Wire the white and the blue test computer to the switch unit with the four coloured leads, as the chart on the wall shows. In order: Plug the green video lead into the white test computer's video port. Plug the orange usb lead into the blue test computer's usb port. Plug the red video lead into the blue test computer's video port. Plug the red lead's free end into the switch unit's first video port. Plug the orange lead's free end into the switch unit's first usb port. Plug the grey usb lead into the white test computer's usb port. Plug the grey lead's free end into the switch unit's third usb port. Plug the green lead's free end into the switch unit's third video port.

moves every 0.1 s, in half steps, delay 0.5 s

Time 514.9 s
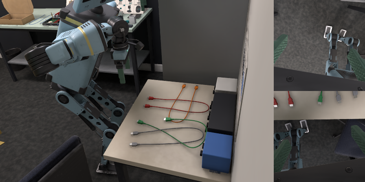C534 R473637483500600500487500401110e403596454 L497620664500600500487500401110e448577722

hold
L496502482499508497500
L491506457498522495500
L485508434497538492500
L480510417497554489500
L479510415495562488500
L481510420492562489500
L482510421490562488500
L484508417489564490500
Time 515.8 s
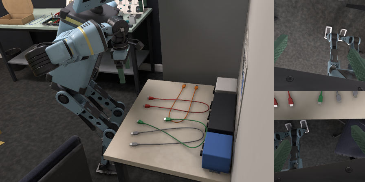C534 R473637484500600500487500401110e403596454 L496621658503600499476500403110e448575721

L483508417489564492500e555504477
L481508416488564494500e575522481
L482508418487558495500e580528476
L482506423486550497500e574528471
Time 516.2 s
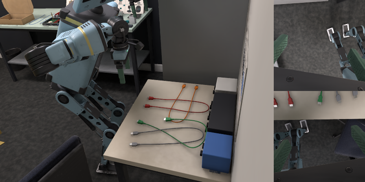C534 R473638483500600500487500401110e403596454 L492623641509599493436500423110e453570715

L483504433486538497500e562528476
L487504448486526497500e548526482
L492502467489516499500e532520490
L498500487494506499500
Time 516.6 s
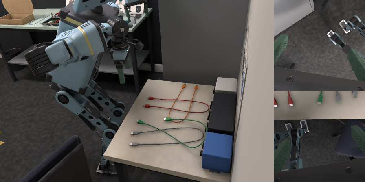C534 R473638483500600500487500401110e403596454 L487625623509598480408501461110e464570710

L499500497
hold
hold
B502497501
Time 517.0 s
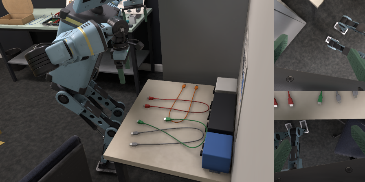C534 R473637483500600500487500401110e403596454 L484626610505595470401500486110e477576704

B505490505
B510482509
B514476512
B515474512
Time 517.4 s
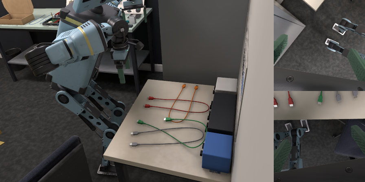C534 R473637483500600500487500401110e403596454 L484626609505595468401500487110e479577703

B514476511
B510483509
B505492505
hold
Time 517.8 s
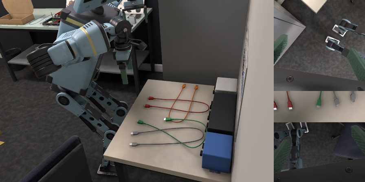C534 R477637480500600500489500401110e406596450 L486626605505594468401500485110e479577700

hold
hold
hold
hold
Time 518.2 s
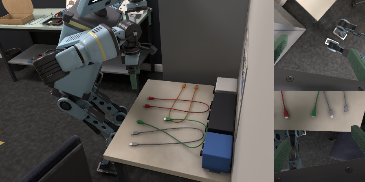C534 R485638471500600500492500400110e416596439 L490626597506595468402500482110e480577692

hold
hold
hold
hold
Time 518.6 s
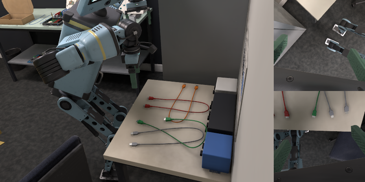C534 R485637472500600500492500400110e416596439 L490626598506595468402500482110e480577692

R498500499
R496500500503502499500
R496500500503504499500
R496500500503504499500e492504498
R493502501503504499500e489504499
R490502502503504499500e489508499
R490502502504506500500
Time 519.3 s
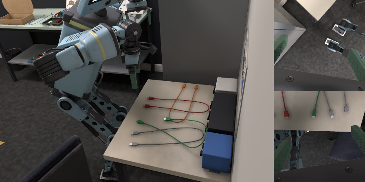C534 R485637472500600500492500400110e416597439 L490626598506595468402500482110e480577692

R492500503505506498500
R491502504505506498500
R490502506505506498500
R490502506507506499500
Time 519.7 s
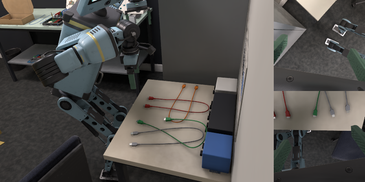C534 R484638472501600502489502401110e415598438 L490626598506595468402500482110e480577692

R491502509508506497500e491524495
R492504511508504497500e494526495
R491504513507504499500e498526495
R493502514507504499500e503526495
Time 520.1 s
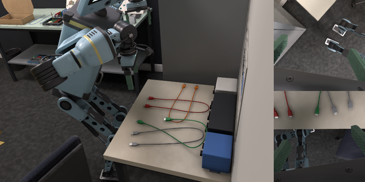C534 R481638472503600506485506401110e413603437 L490626598506595468402500482110e480577692

R493502517507504499500e505528494
R494502520507502499500e507526495
R494502520505500498500e512530495
R496500521505500498500e512526495
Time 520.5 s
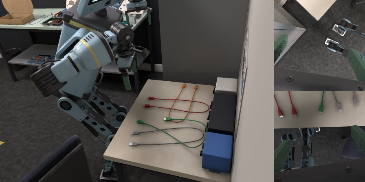C534 R480638474505599511481512403110e411607436 L490626598506595468402500482110e480577692

R497498523505500498500e513520496
R497498523e521520495
R497498523503498499500e524518497
R499496524
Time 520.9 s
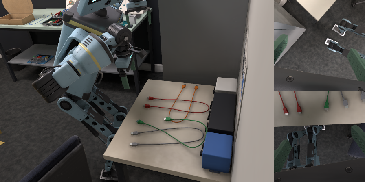C534 R478639478506598516478517404110e412613435 L490626598506595468402500482110e480577692

R496494525500496500500
R497494523
R498494521498498499500
R496494521496496498500e526500502
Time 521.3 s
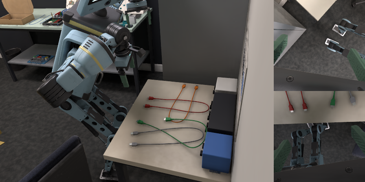C534 R477639483507598520479521405110e415618434 L490626598506595468402500482110e480577692

R494492520496496500500e520490501 Le498496499
R495492518496498500500e519488503
R494488520494498499500e522486505
R495488518492498498500e526482507
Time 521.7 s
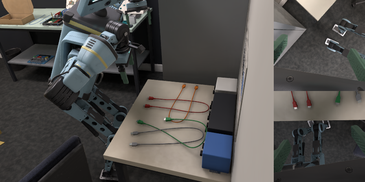C534 R477638488507598520481521404110e421621434 L490626598506595468402500482110e480577692

R495490513492498498500e521482507
R494492511492498498500e516484504
R494492508492500498500e513482505
R494494508491500500500e512484502
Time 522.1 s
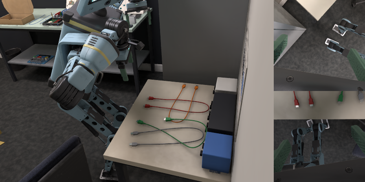C534 R476637492507598518483519403110e425620434 L490626598506595468402500482110e480577692

R495494506491500500500e512482504
R495492504492502498500e509482505
R495492504492500498500e506484501
R495496502494500499500e505488503
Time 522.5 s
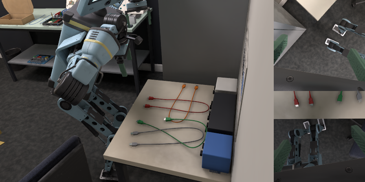C534 R475634495508599511485513402110e430616434 L490626598506595468402500482110e480576692

R495496502494502499500e504488502
R497496501e503488504
R497496501496500498500e501490503
R497498501496500498500e501492503
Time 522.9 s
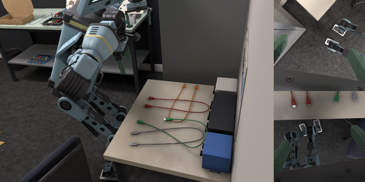C534 R474633497509599505484506401110e432613435 L490626598506595468402500482110e480577692

hold
hold
hold
hold
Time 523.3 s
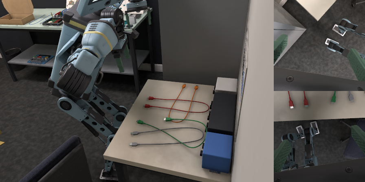C534 R473632497510600500483502401110e433610436 L490626598506595468402500482110e480577692

R512516495500486500460
R526534489500468500460
R540546485500450500460
R546552481498438499460
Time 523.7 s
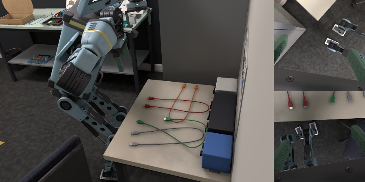C534 R472631497511599499483500401110e433609436 L490626598506595468402500482110e480577692

R545552483499432497460
R541548485501432498465
R539544486501432498500
R538542488501432498500
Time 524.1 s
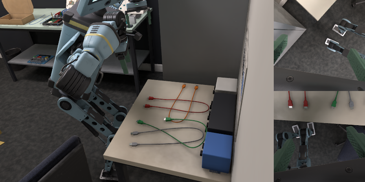C534 R476636496511599500499500400088e433611435 L490626598506595468402500482110e480577692

R535540489499432497500
R533540488499432497500
R530540486500432500500
R528540485500432500500
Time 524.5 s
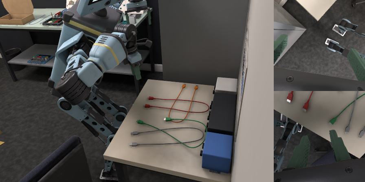C534 R485647492509599506548501412031e431617435 L490626598506595468402500482110e480577692

R531542484501432498500
R530542486501432498500
R530540486501432498500
R530540486500432500500
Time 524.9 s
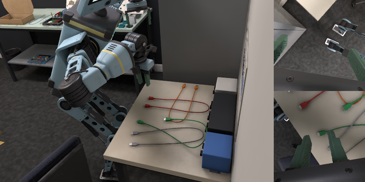C534 R493656489506599510585500447031e433619434 L490626598506595468402500482110e480577692

R530542486500432500500e529498504
R532544487501432498500
R532544485501432498500
R532550485500432500500
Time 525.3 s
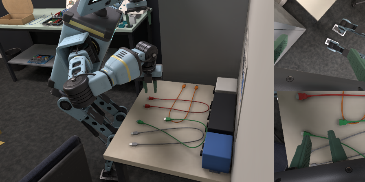C534 R499665486500599513600500495031e436621435 L490626598506595468402500482110e480577692

R535552484500432500500
R534552486500434500500
R532550487500440500500
R526548489501450498500
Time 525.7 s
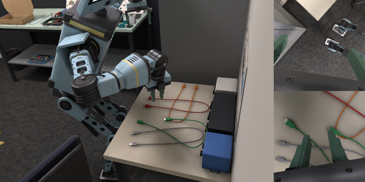C534 R506674483494599512589500545031e442622436 L490626598506595468402500482110e480577692

R521540490501464498500e520504508
R514528491500476500500
R507512495498488499500
hold
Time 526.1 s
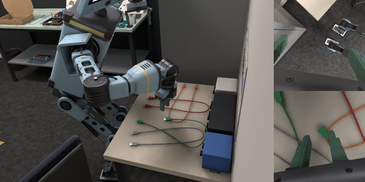C534 R513686480488599508557500582031e451625439 L490626598506595468402500482110e480577692

R500500500
hold
R497504501501498498503
R479520510497488489500
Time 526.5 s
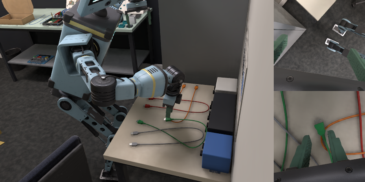C534 R517693478487599505535500594031e456626441 L490626598506595468402500482110e480577692

R465536516494480481496
R471540512497486485500
R489534503
R499526502
R502518501
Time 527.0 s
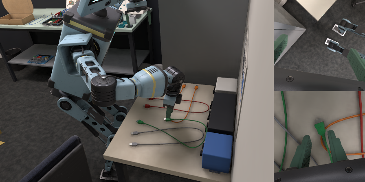C534 R517694478487599505534500594034e456627441 L490626598506595468402500482110e480577692

hold
R502502501
R510500498
R517500498
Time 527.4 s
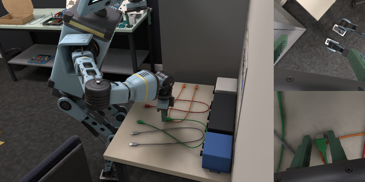C534 R512701480497600501525500597030e451629439 L489626598506595468402500482110e480577692

R521500495
R519500494
R508500497500498496500
R499500502497498492500
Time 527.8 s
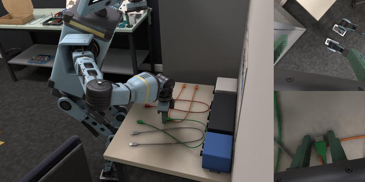C534 R512704480497600501525500597030e451630439 L490626598506595468402500482110e480577692

R497500501498500495500
hold
hold
R501502503500500500470
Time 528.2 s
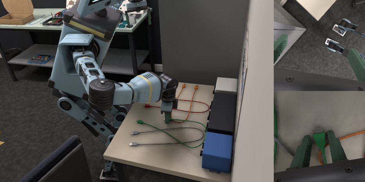C534 R516704479496600501525500597030e454630440 L490626598506595468402500482110e480577692

hold
R501502503
R501502503
hold
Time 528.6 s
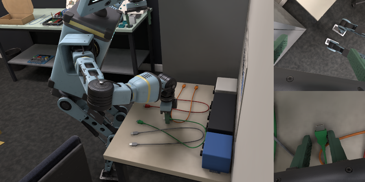C534 R516704479500600501524500597030e452630439 L490626598506595468402500482110e480577692

R501498503
R503486504
R510468507500504500500
R524454519500526500500
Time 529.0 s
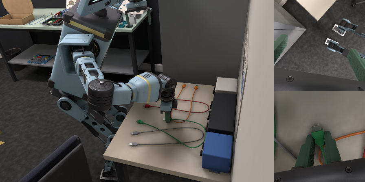C534 R516704479500600500524500597019e453630440 L490626598506595468402500482110e480577692

R539452534499552502500e545484521
R546464542501566503500e552482525
R548478543502570501500
R544490541502572501500
R543492543502572501500
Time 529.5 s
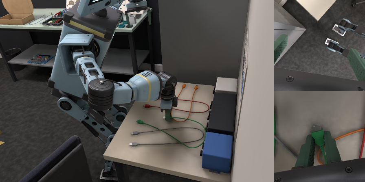C534 R517701480500600500525500597019e453629440 L490626598506595468402500482110e480577692

R538496540502572501500
R536496539502572501500
R534496538502574501500e534496526
R534498538502572501500e534494529
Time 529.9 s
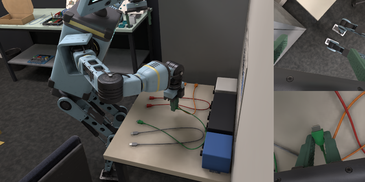C534 R526693488499600501565500576019e464626445 L490626598506595468402500482110e480577692

R534498538503572499500e531498527
R533500537503572499500e530502529
R533500535501572498500e528502528
R535498536501574498500e529500531
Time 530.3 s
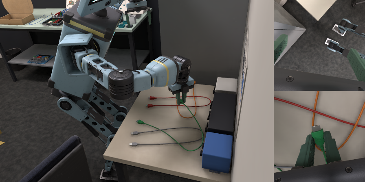C534 R535691497499600503595500531019e473627451 L490626598506595468402500482110e480577692

R533502537503572499500e532502534
R533498540504572497500
R534502538501572498500
R539500538501574498500
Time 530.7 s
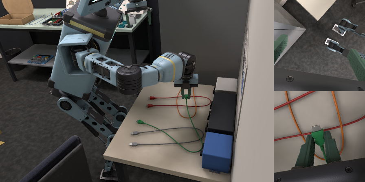C534 R542691505501600505597500477019e480627457 L490626598506595468402500482110e480577692

R541502537501572498500
R541504537501572498500e532500551
R548504538500572496500e533498558
R552506538500572496500e534502565
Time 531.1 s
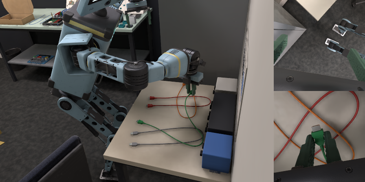C534 R550691514505600504571500430019e487627464 L490626598506595468402500482110e480577692

R552512534501564498500
R551514524501550498500
R545512512499528497500
R534512500
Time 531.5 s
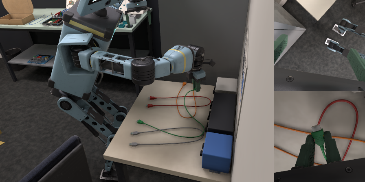C534 R559692522507600502524500403019e494628474 L490626598506595468402500482110e480577692

R519508499
hold
R500500500
hold
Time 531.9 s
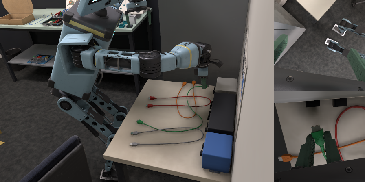C534 R570694529508600498477500403019e501630489 L490626598506595468402500482110e480577692

R501500498502502501500
R503500495503506506500
R505500491503508511500
R509500491502506510500
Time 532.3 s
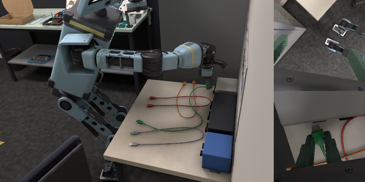C534 R575696529509600497474500403019e502631494 L490626598506595468402500482110e480577692

R513500493
R508496493
R510494489
R508492489
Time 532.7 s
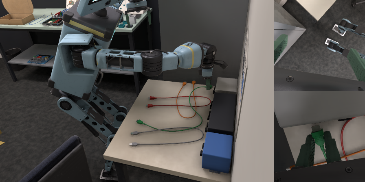C534 R575696528507600498472500404019e502631495 L490626598506595468402500482110e480577692

R508494489498502495500
R514498489496510491500
R518502496496514487500
R516502495495510488500
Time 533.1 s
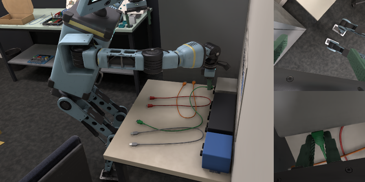C534 R576695527502600499469500405019e503632500 L489626598506595468402500482110e480577692

hold
hold
R517502493499502493500
R519502494499504493500
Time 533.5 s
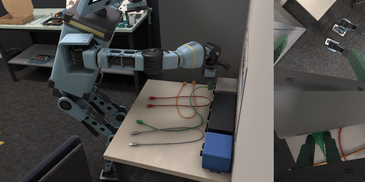C534 R576695527503600499468500405019e503632499 L490626598506595468402500482110e480577692

R519502494
R522502491
R522502491498500495500
R520502492
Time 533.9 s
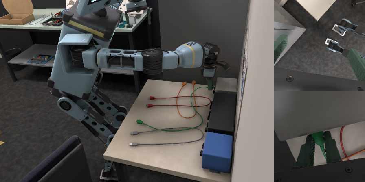C534 R577695527506600497464499407019e503632499 L489626598506595468402500482110e480577692

R514502494
R509502496
hold
R508502497
